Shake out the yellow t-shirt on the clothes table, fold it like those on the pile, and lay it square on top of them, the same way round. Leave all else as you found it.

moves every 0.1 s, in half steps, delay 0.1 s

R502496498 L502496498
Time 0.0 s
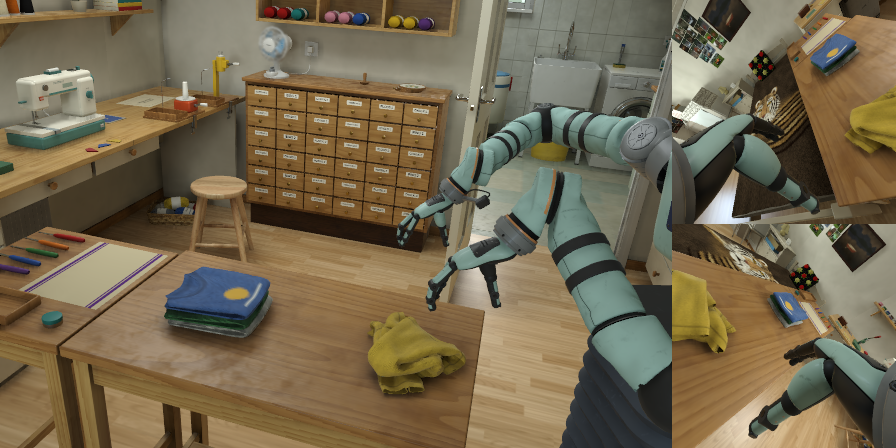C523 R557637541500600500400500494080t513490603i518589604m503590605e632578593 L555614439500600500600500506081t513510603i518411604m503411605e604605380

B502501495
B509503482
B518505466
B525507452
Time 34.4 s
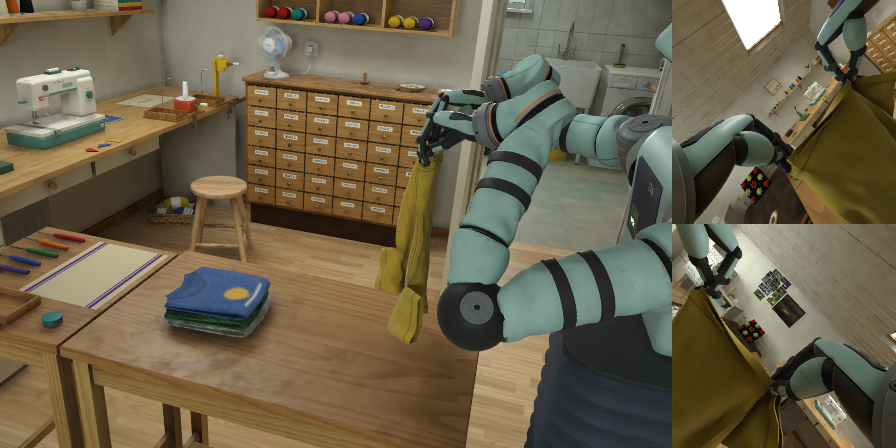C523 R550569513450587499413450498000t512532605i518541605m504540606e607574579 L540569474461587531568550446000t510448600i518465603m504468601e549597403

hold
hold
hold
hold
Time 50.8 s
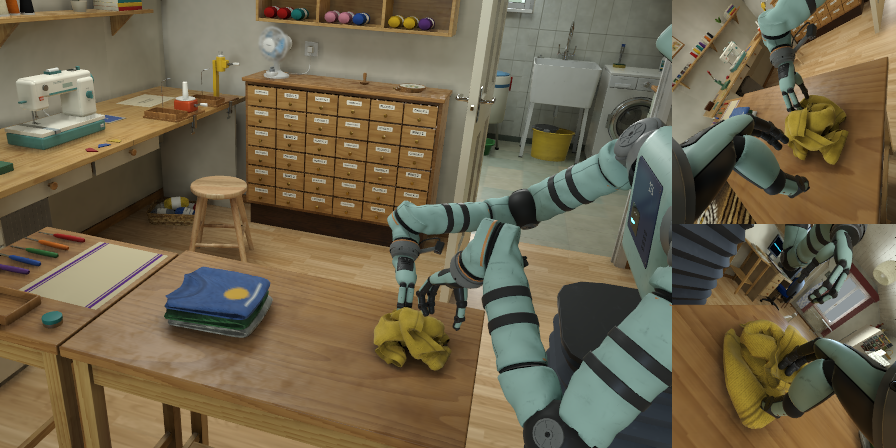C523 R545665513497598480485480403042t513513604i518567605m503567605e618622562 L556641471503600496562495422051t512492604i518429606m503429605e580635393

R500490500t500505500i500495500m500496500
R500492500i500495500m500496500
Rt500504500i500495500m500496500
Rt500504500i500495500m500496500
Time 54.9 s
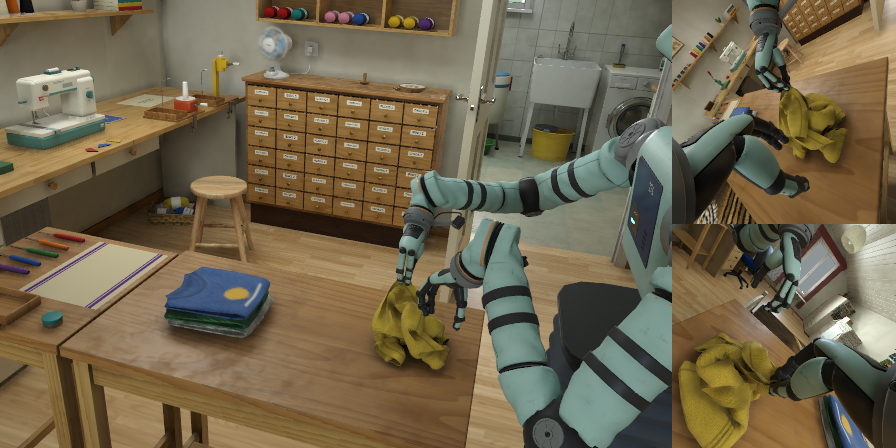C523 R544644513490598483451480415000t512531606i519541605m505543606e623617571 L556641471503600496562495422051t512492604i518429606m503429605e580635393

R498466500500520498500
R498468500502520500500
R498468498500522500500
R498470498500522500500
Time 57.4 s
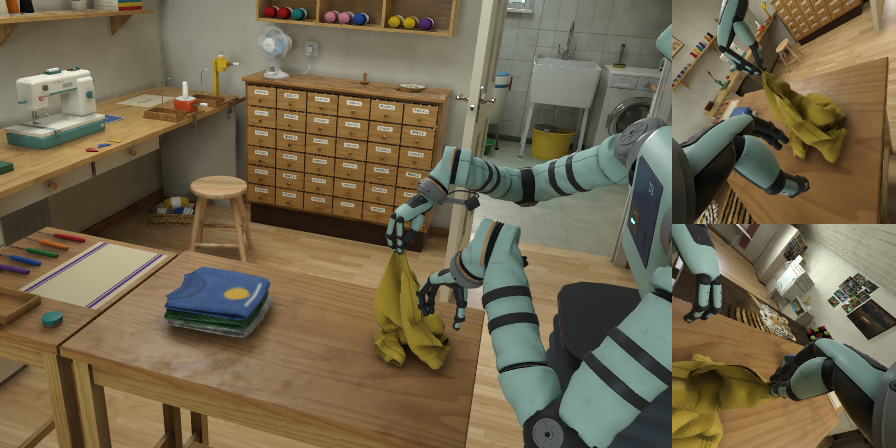C523 R540629514484598492413482453000t511531606i519541605m505543606e620613573 L556641471503600496562495422051t512492604i518429606m503429605e580635393

R504488498500502500500 L500496498502500498500
R504484498500504502500 L498494496504498496500
R502480498 L496492496506496494500
R502474498500504502500 L494492496508496494500
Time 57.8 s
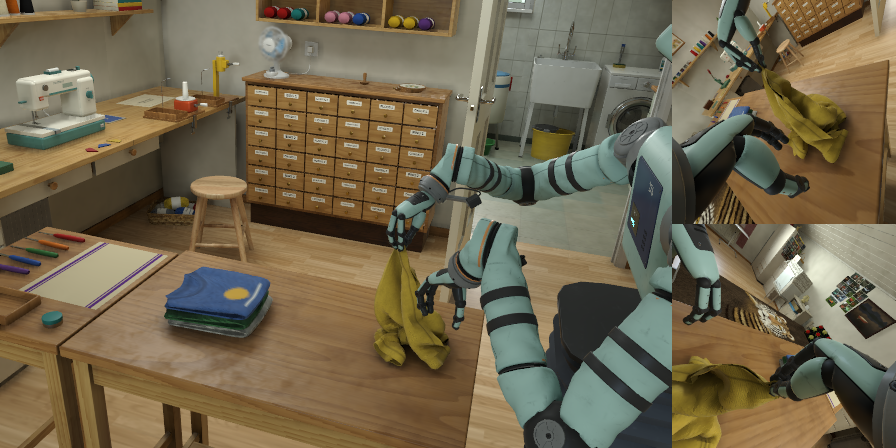C523 R540626514483598492413481455000t511531606i519541605m505543606e619612573 L555640471506600499563496423051t512492604i518429606m503429605e580635392

R502468498498506504500 L492492494510496493500
R504462496498506506500 L490490491512494491500
R504458496500506504500 L488490491512492491500
R504456496500506504500 L489490489515492489500e512506493
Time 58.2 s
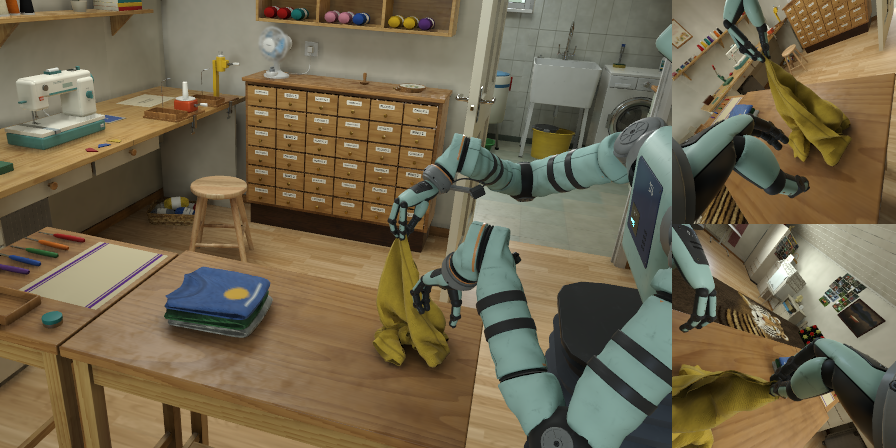C523 R540618513480598492411478459000t511531606i519541605m505543606e618609574 L553639470512599508566498425051t512492604i518429606m503429605e582635390

R504454496498508506500 L489488489515492487500e514506493
R504452496498508506500 L489488489515492487500e511504491
R504450496498508506500 L486488491517492489500
R504450496498508506500 L486490491517492489500
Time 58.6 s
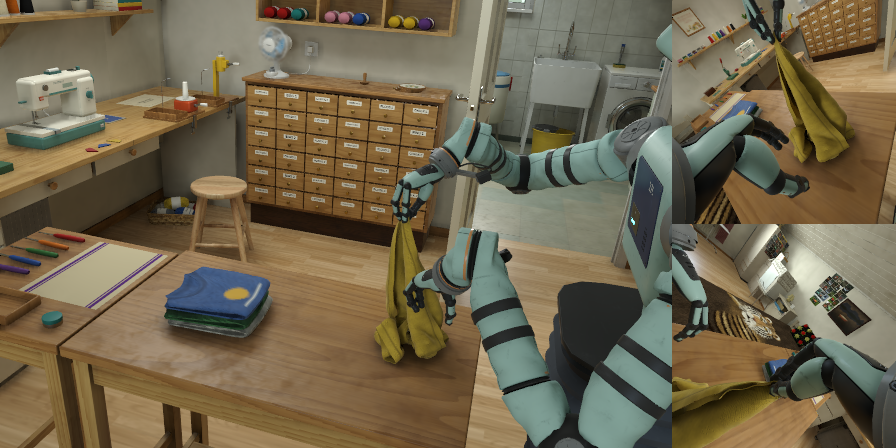C523 R540608512475596491410474465000t511531606i519541605m505543606e615604575 L550637468521595521571500429051t512492604i518429606m503429605e584636388

R502450498498508506500 L489488489515492487500
R504452496498508506500e484484497 L489488489515492487500
R504452496500508506500 L487488489517492489500
R504452496500508506500 L488490491517492489500
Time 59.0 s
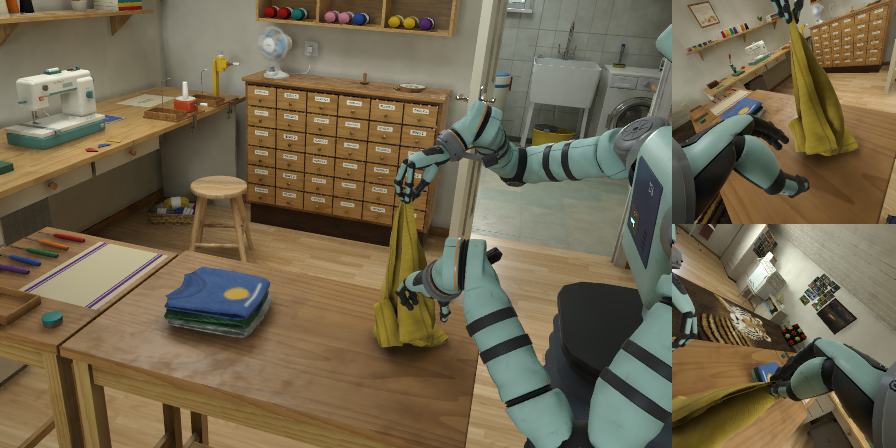C523 R540598512470595492409469471000t511531606i519541605m505543606e612600575 L547635466529590534575501434051t512492604i518429606m503429605e587637385

R504450496498508506500 L488490491515492487500
R504450496498508506500i497484492 L488488491515492487500
R504452496498508506500 L489488489517492489500
R504452496498508506500 L489490489517492489500
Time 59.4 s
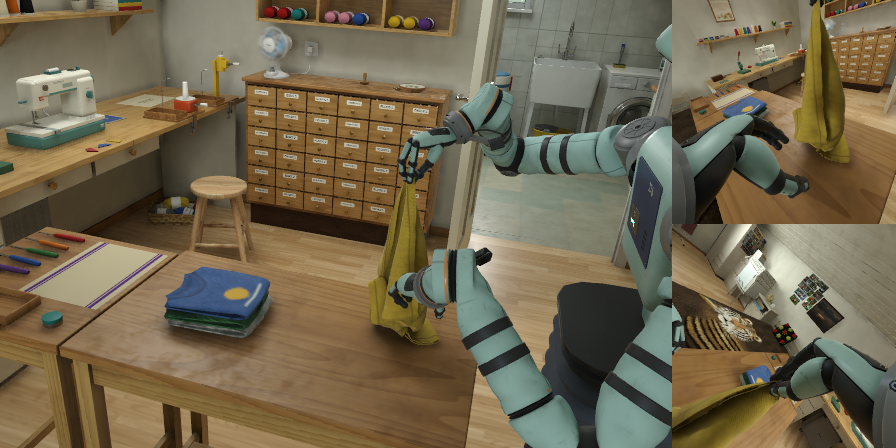C523 R541588511466594492409465477000t511531606i518541605m505543606e609593575 L544632465534582546579502439051t512492604i518429606m503429605e589638384

R504452496500508506500 L488490491515492487500e512506507
R504454498500508506500 L488490491515492487500
R504456498498506506500 L490490491515492489500
R504462498498506504500 L492492494512494491500
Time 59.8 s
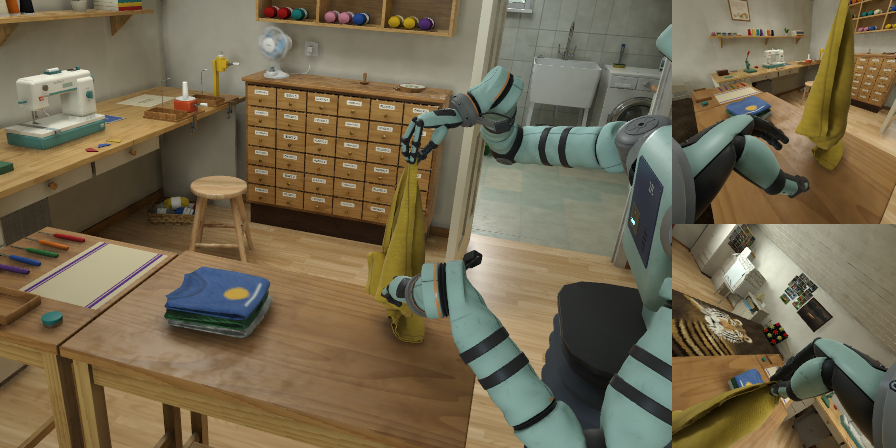C523 R541578511461592493410461483000t510531606i518541605m505543606e606586575 L541630463539572558583501444051t512492604i518429606m503429605e591639385

R504466498500506504500 L492492494510494493500
R504472498500504504500e490490493 L494492496508496494500
R504478496 L496494496506498494500
R502482498500502502500 L498496498504498496500
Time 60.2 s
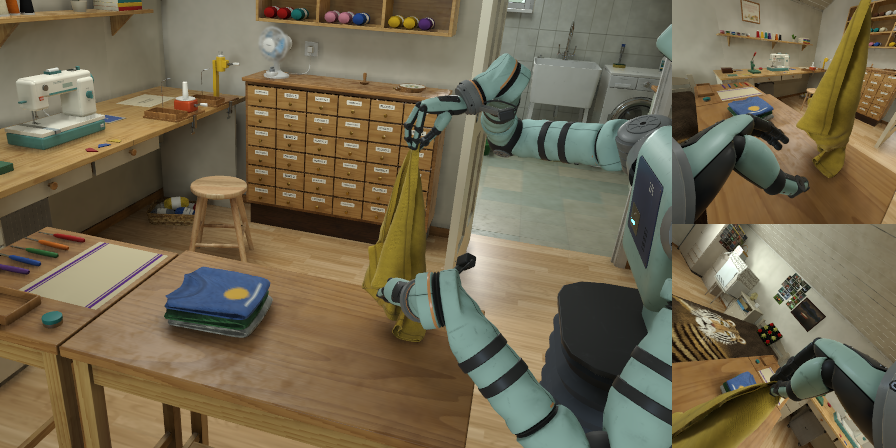C523 R541573511459591494410459486000t510531605i518541605m505543606e604583574 L540629462541566563584500446051t512492604i518429606m503429605e592639385

R502486500500502502500 L500496498504498498500
hold
L502496500
hold
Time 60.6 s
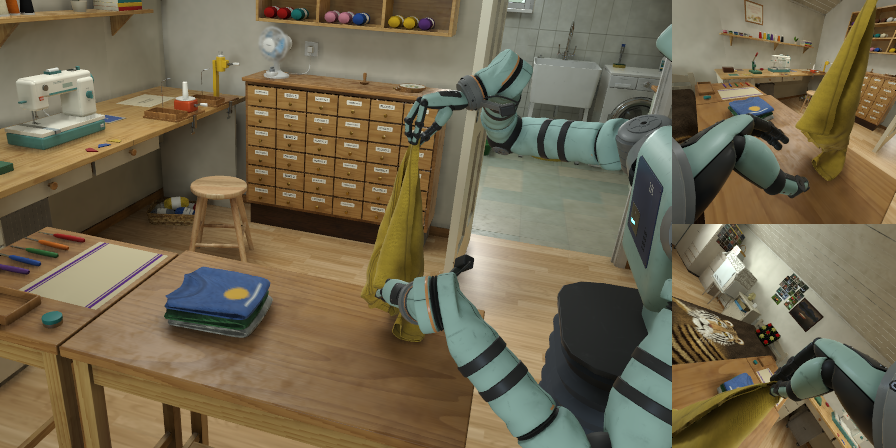C523 R541571511458591494410458487000t510531605i518541605m505543606e603582574 L539629462541564565585500447051t512492604i518429606m503429605e593640385

hold
hold
hold
hold
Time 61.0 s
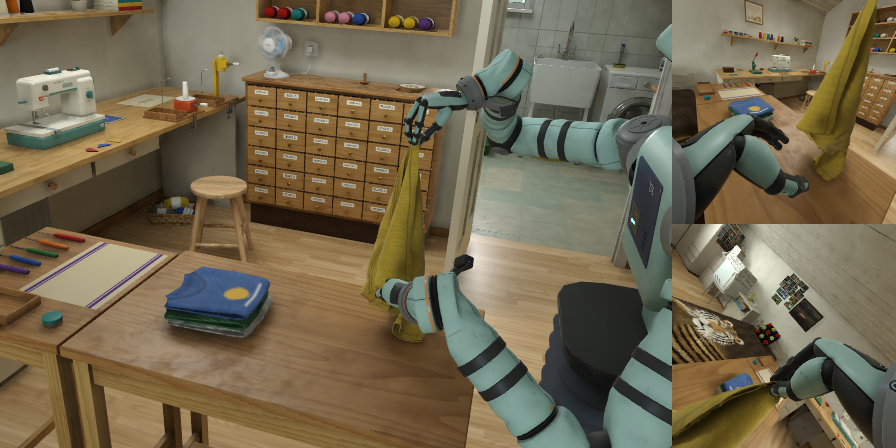C523 R541571511458591494410458487000t510531605i518541605m505543606e603582574 L539629462541564565585500447051t512492604i518429606m503429605e593640385

hold
hold
hold
hold
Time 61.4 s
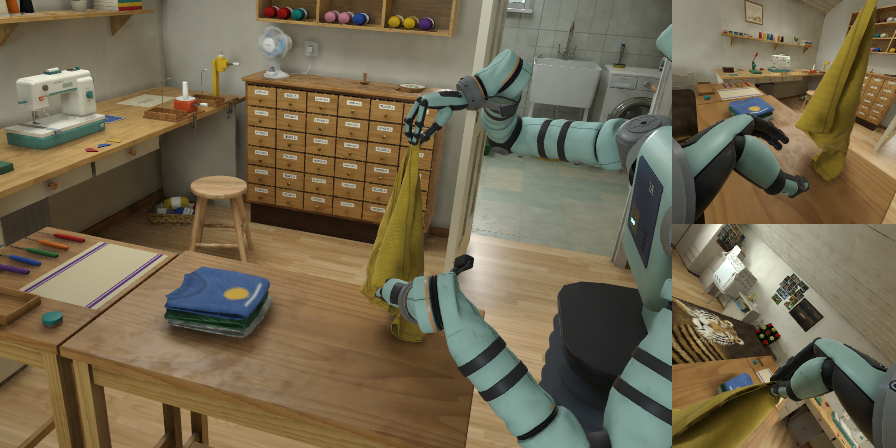C523 R541571511458591494410458487000t510531605i518541605m505543606e603582574 L539629462541564565585500447051t512492604i518429606m503429605e593640385

hold
hold
hold
hold
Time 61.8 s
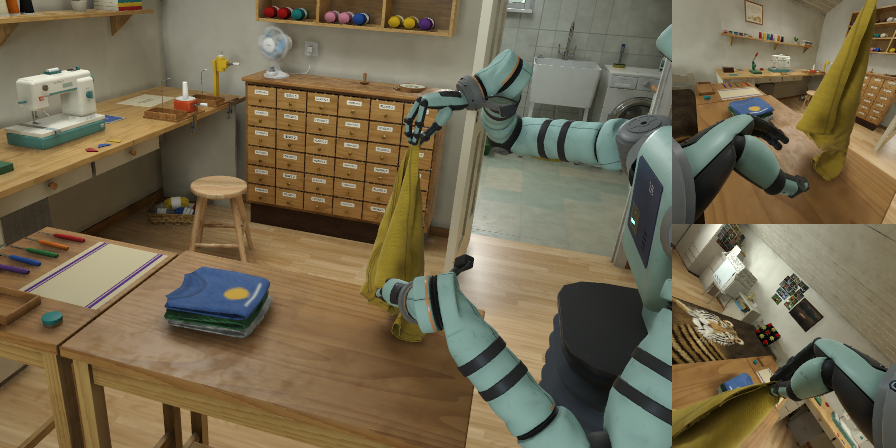C523 R541571511458591494410458487000t510531605i518541605m505543606e603582574 L539629462541564565585500447051t512492604i518429606m503429605e593640385

hold
hold
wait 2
R502496500500502500500 Lt500503500i500497499m500497500
R502494500500504500500 L502498500500498500500
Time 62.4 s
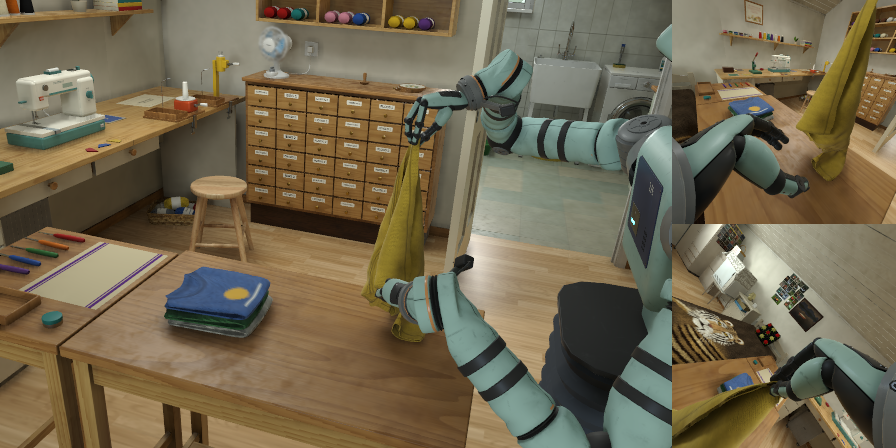C523 R541571511458591494410458487000t510531605i518541605m505543606e603581574 L539629462541564565585500447051t512492604i518429606m503428605e593640385

R502492500500506500500 Li500498500
R502490500500506500500 L504496498500498500500
R502488502500508500500
R500488502500510500500 L504496500502498500500
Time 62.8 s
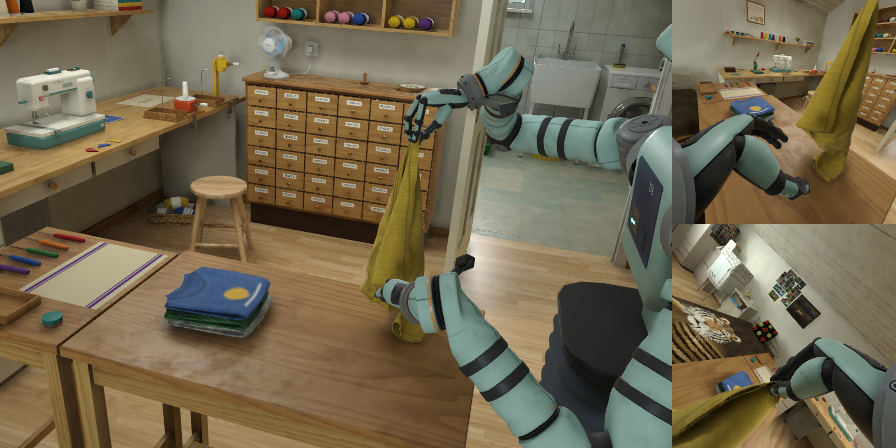C523 R541570511458591497410458492000t510531605i518540605m505543606e603579574 L540629462540564565585500448056t512495604i518426605m503426605e593640385

R500486502500510502500 L504496500502496498500
R500484504500512502500
R498484504500514500500 L504496500502496500500
R498484504500516500500 L506496502502494500500
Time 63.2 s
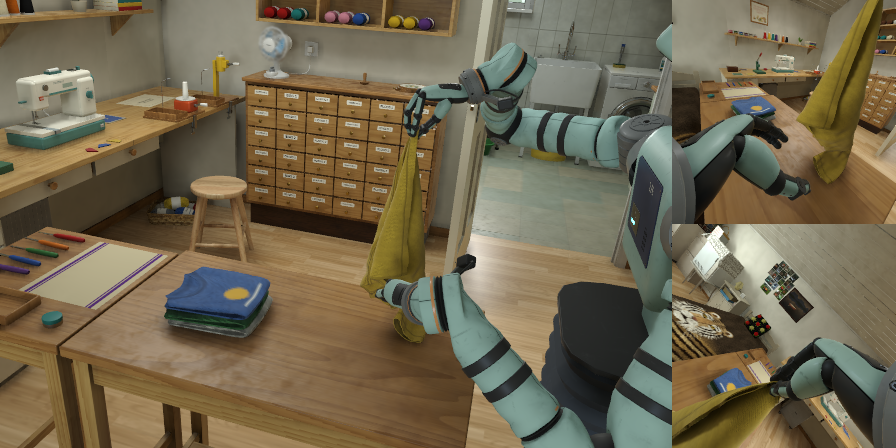C523 R540567512458591500409458500000t510531605i518540605m505543606e601574573 L540629462539563567587500450056t512495604i518427606m503426605e595641385

R498480504500518500500 L506496502502494500500
R498480504500518500500 L504496502502494498500
R498482504500520500500 L504494504502494498500
R498482506500520500500 L506494504502494500500
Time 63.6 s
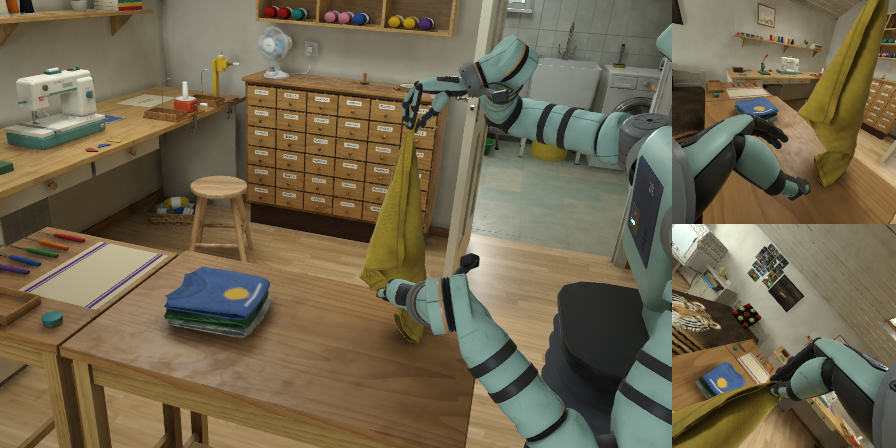C523 R539564513458591506410458513000t510531605i518540605m505543606e599567571 L540628463536562570589500455056t512495604i518427606m503426605e596642386

R496484506500520500500 L506496504502494500500
R496486506500520502500 L504496506502494498500
R498488504500520502500 L506494506504492498500
R498490504500518500500 L506494504506488500500
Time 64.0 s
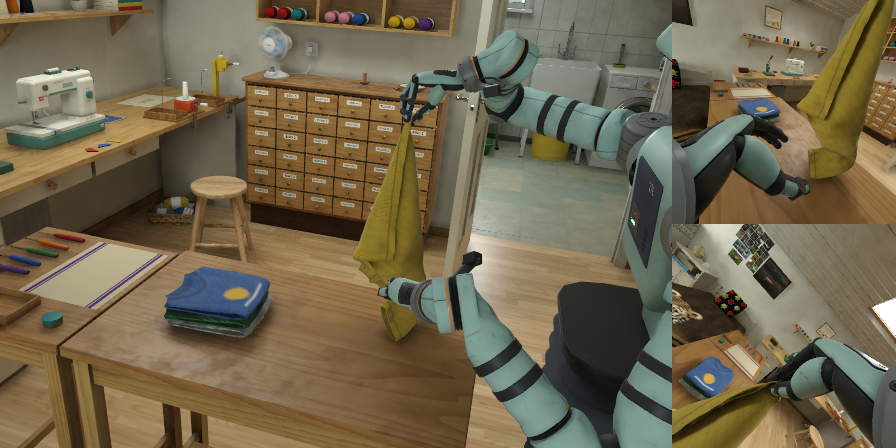C523 R537561515459591512414458527000t510531605i518540605m505543606e598560568 L541628465533560573591500459056t512495604i518427606m503426605e599643387

R498488504500518500500 L506494506510484501500e533518526
R496488506500518500500 L506494508510482499500
R496490506500516500500 L506494508510482499500
R496490506500516500500 L505492510510482501500e529510516
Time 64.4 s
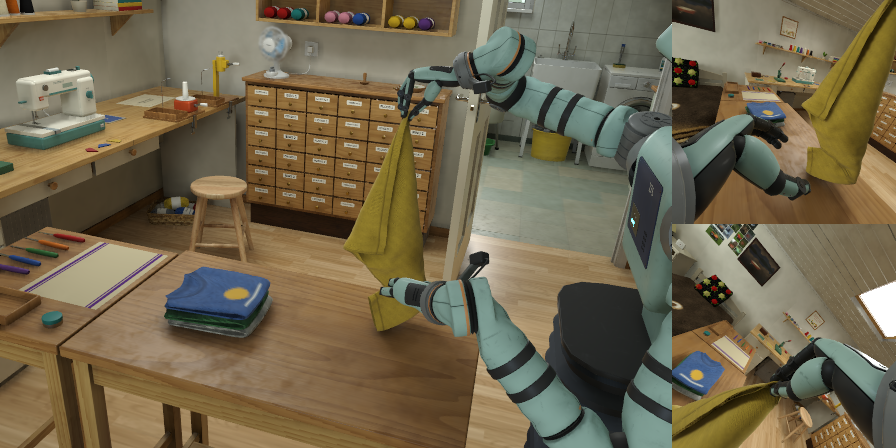C523 R536560516462591518418458538000t510531605i518540605m505543606e597554566 L541627466523554581596502472056t512495604i518427606m503426605e606646393

R498490504500516500500 L505492512510482501500e524506503
R498490504500518500500 L507492514510482499500e520504499
R496492504500518500500e501464486 L507494514510482499500e520504501
R496492506500516500500e505462486 L505492514510482501500e518504505
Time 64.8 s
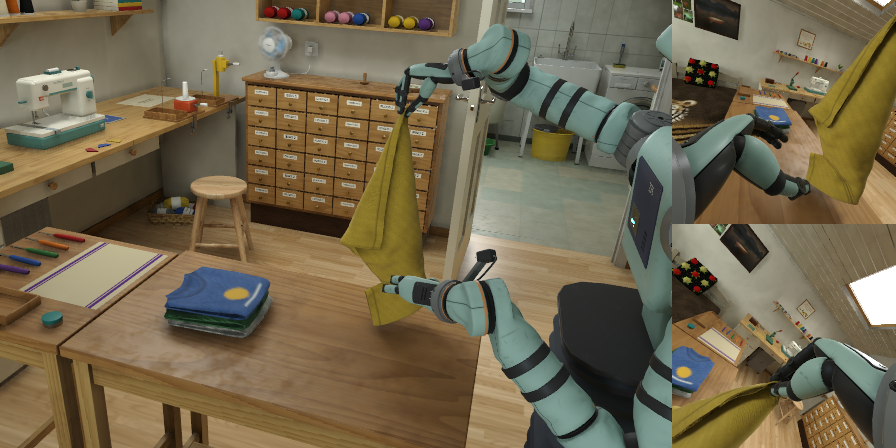C523 R534559517465591522423458549000t510531605i518540605m505544606e597547563 L542626470511547587599503485056t512495604i518427606m503426605e611647393

R496490506500516500500e503464486 L505492516510482501500e518504507
R496490506500516500500e503466482 L505492518510482499500e517504511
R496492506500516502500e501468482 L507490520510484499500e517504515
R496492504500518502500e501470480 L507490520510484501500e517504519
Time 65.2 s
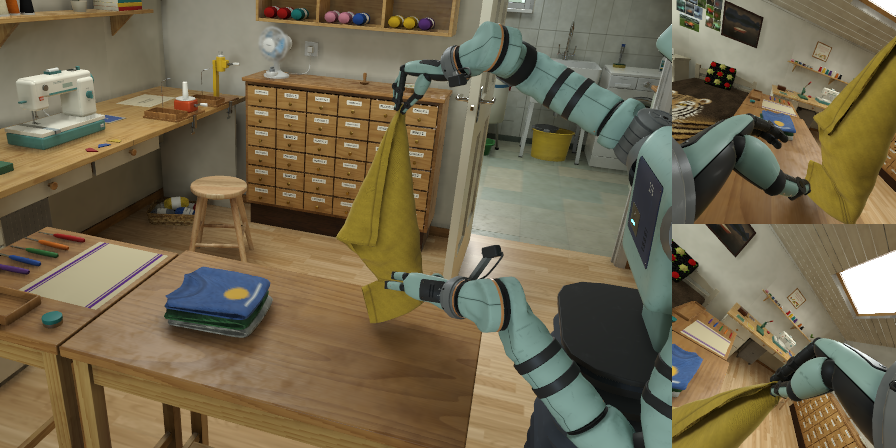C523 R533557519468591527430458558000t510531605i518540605m505544606e598539559 L542624474500541591600503499056t512495604i518427606m503426605e615648395

R496494504500518500500e501470478 L505490520510482501500e517504521
R496494504500516500500 L505490522510482499500e515504525
R498494504500514500500e503474480 L505490522510484499500e517504529
R498494504500514500500 L505492520508486500500e518502531
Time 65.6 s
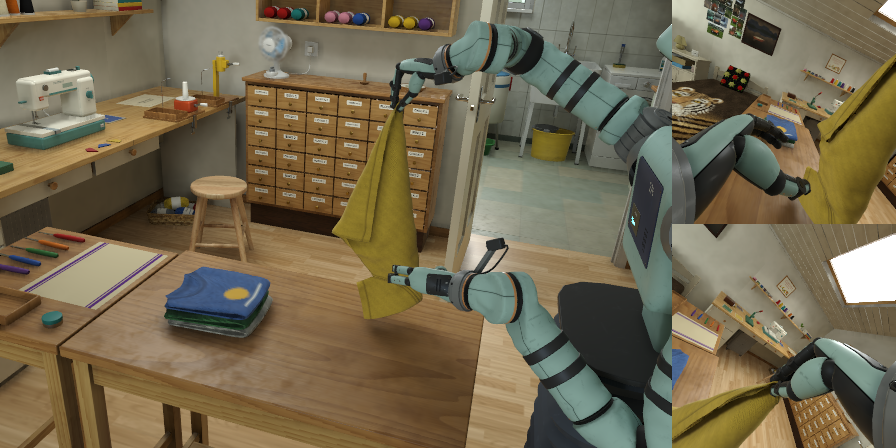C523 R531557520471591531438458566000t510531605i518540605m505544606e598532555 L542622479488533593599502512056t512495604i518427606m503426605e619649401

R498494504500512500500e501478480 L505492518506488500500e519502529
R498494504500510502500 L505492516506488500500e515500527
R498496502500510500500e503484484 L505492514506490500500e511500521
R500496502500508500500e503482482 L503492512506492500500e507500516
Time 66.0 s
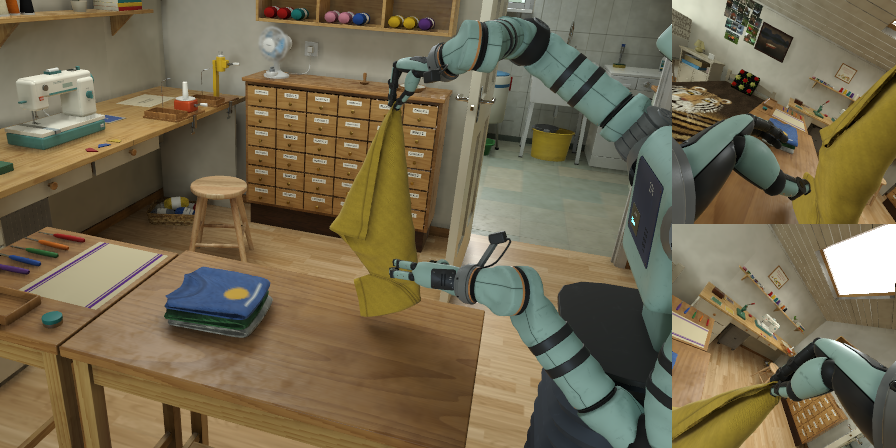C523 R530557521474591533444458572000t510531605i518540605m505544606e599528551 L543621482480529593598501521056t512495604i518427606m503426605e622649406

R500496500500506500500e503486486 L503492510504492498500e503500512
R500496500500506500500e501490488 L504494508502494498500e500500508
Rm499490495e503490490 L502496506502496500500e498500502
R502496500500502500500 L502496504502496500500e494500498
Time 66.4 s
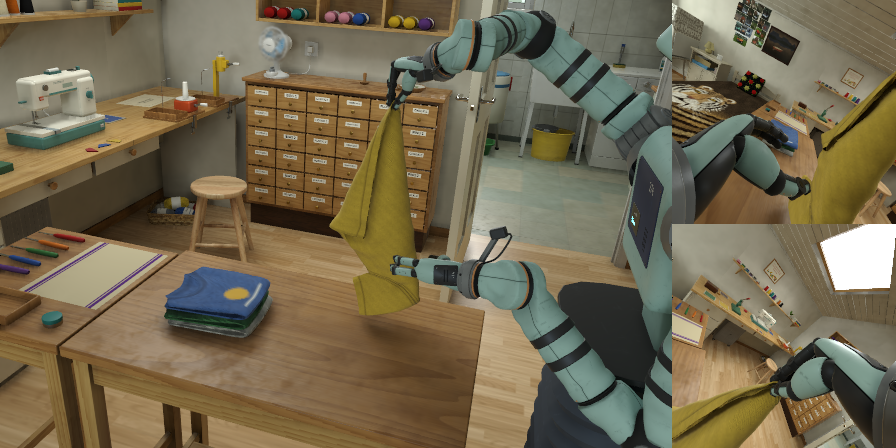C523 R530556522476591534447458574000t510531605i518540605m505544606e600524548 L543620484475527593597500526056t512495604i518427606m503426605e623649408

R502496500500502500500 Le496500498
hold
L502498500
hold
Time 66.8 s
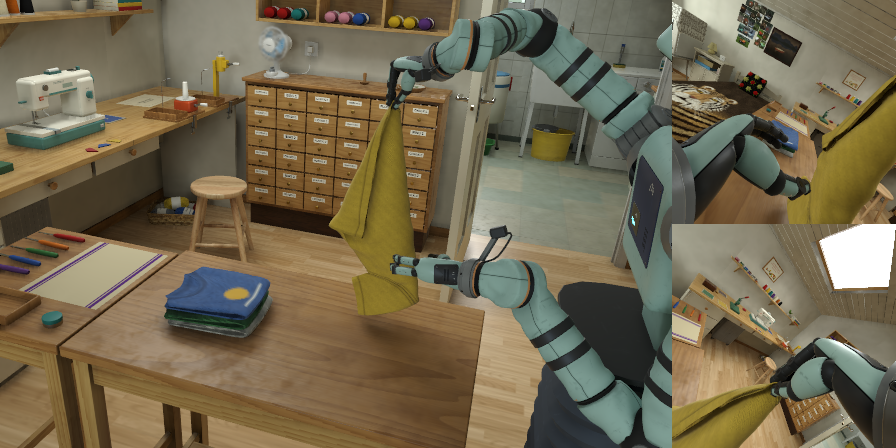C523 R530556522476591534448458574000t509532605i518540605m504544606e600524547 L543620485474527593596500527056t512495604i518427606m503426605e622649408

hold
hold
hold
hold
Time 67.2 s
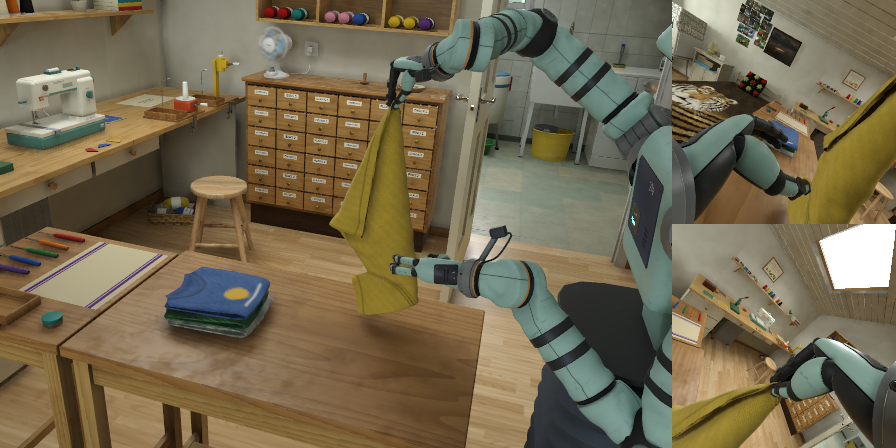C523 R530556522476591534448458574000t509532605i518540605m504544606e600524547 L543620485474527593596500527056t512495604i518427606m503426605e622649408

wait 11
Rt506526489
Rt506524490i498486493m500491495 Le468500468
Rt506523491i498487494m500491496 Le431494434
Rt506522491m500492496 Le414486425
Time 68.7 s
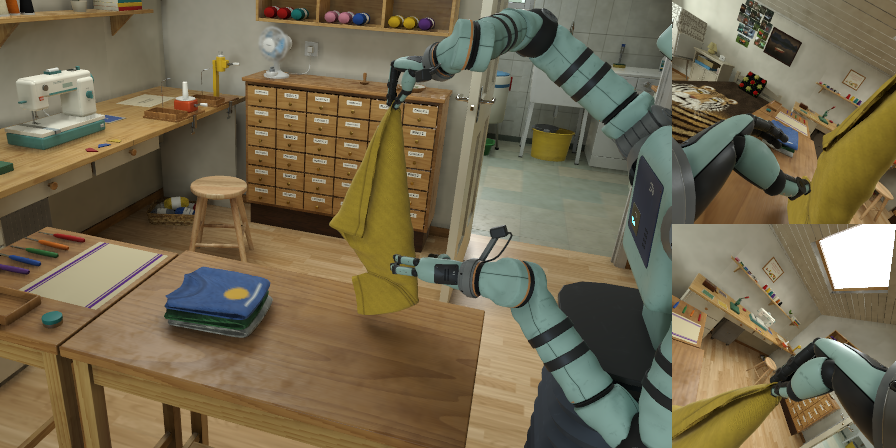C523 R530556522476591534448458574000t509532605i518540605m503543606e600524548 L543620485474527593596500527056t512495604i518427606m503426605e615649401

Rt506522492i498488494 Le408476429
Rt506521492 Le405466433
Le405454441
Ri498490495 L502496502t500496500i500503500m500504500e414454456
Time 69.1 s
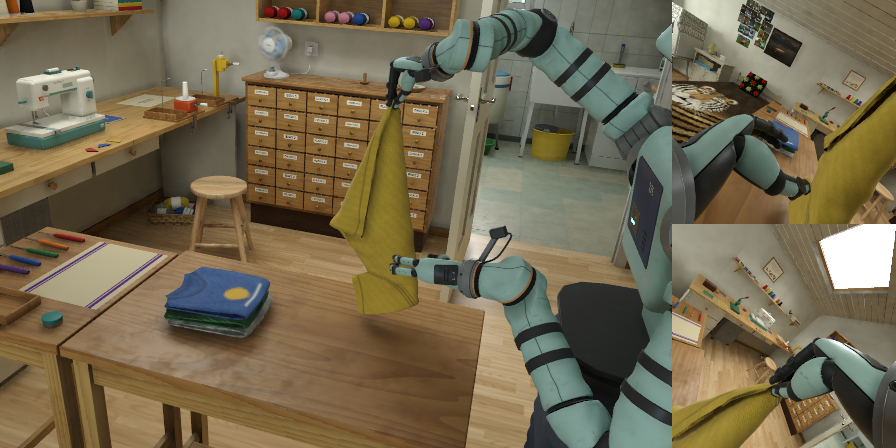C523 R530556522476591534448458574000t509532605i519538604m502543606e600524547 L543620485474526593596500527056t512495604i518427606m503426605e596642387

Rt506520493 L500496506500500500500t500490500i500509500m500510500e445470483
L495498514502496500500t500488500i500511500m500512500e474490509
L489498521502492502500t500499500i500500499m501500500
L484498529502490502500t501494499i500503499m500501500
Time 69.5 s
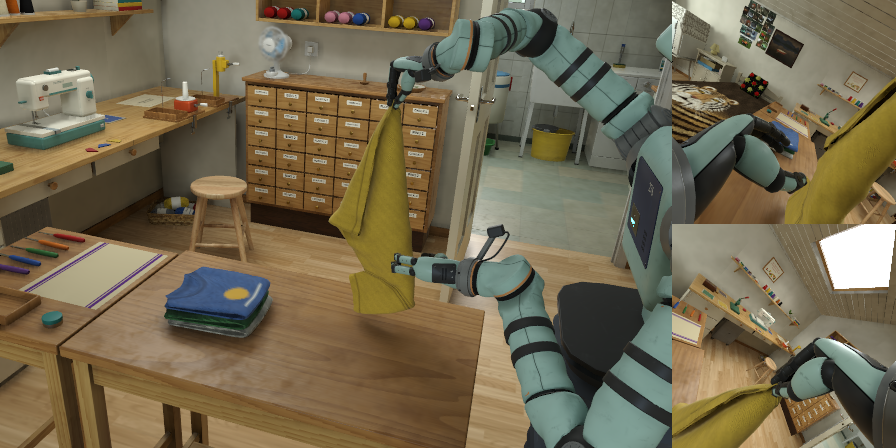C523 R530556521476591534448458574000t508532605i516539604m502544606e600524547 L541620487471525592595500530038t512486605i518435605m503436605e588638388

L480500537504486502500t500499500i500504500m500503500
L476500541504484502500t500496500i500505500
L476498543504484502500t500501500i500499500m501500500e497504564
L476498543504484500500t500493499i500503500m500501500
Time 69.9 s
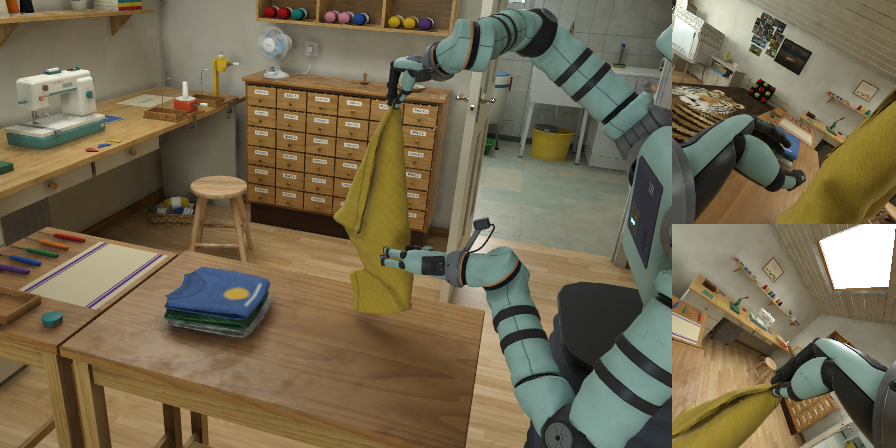C523 R530556522476591534448458574000t508532605i516539604m502544606e600524547 L535620496460522589591500541033t513483604i518438605m503438605e588641401

L476498543504484502500t500499500i500502500m500502500
L476500541504486502500t500496500i500503500m500502500
L476498541504486502500t500502500i500500501
L476498539502486502500t500501500i500499500e491488556
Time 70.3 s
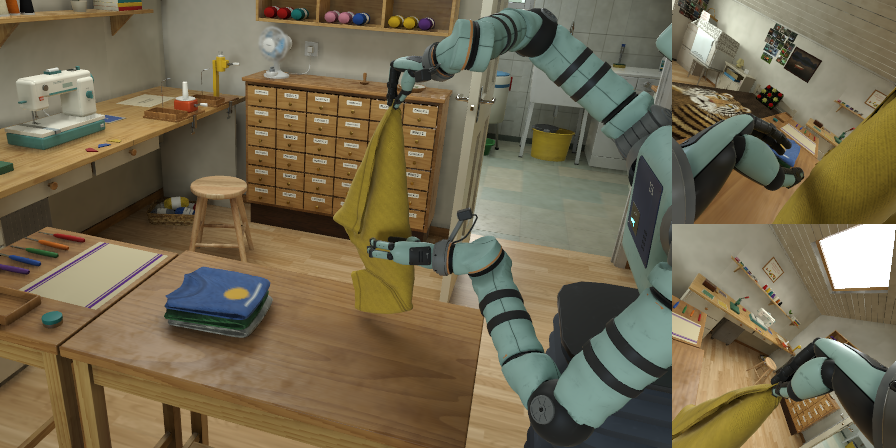C523 R530556522476591534448458574000t508532605i516539604m502544606e600524547 L528621506450519585586500551029t513480604i518440605m504439605e589640415

L480498535502488502500
L483496527502492500500
L489496517502494500500
L495496510i500501500
